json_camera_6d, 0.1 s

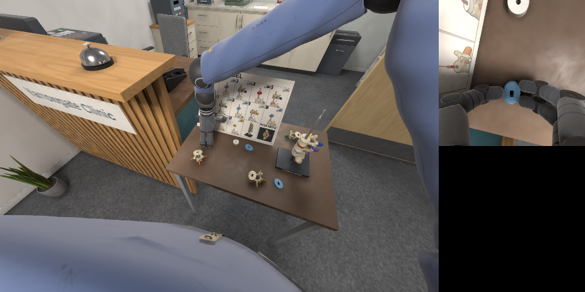R -53 -31 757, 0 63 78, -11 77 -62, 25, tips 0 -26 158, 15 21 160, -15 23 160. Base. Camera 574, 0 -63 -78
{"arm": {"position": [-0.053, -0.031, 0.757], "rotation": [0.994, 0.084, -0.070, -0.110, 0.774, -0.624], "gripper": 0.025, "thumb": [0.000, -0.026, 0.158], "index": [0.015, 0.021, 0.160], "middle": [-0.015, 0.023, 0.160]}, "base": [0.000, 0.000, 0.000]}

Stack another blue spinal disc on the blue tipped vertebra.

{"arm": {"position": [-0.052, -0.036, 0.751], "rotation": [0.994, 0.084, -0.070, -0.109, 0.773, -0.624], "gripper": 0.010, "thumb": [0.000, -0.024, 0.157], "index": [0.015, 0.019, 0.159], "middle": [-0.015, 0.020, 0.159]}, "base": [0.000, 0.000, 0.000]}
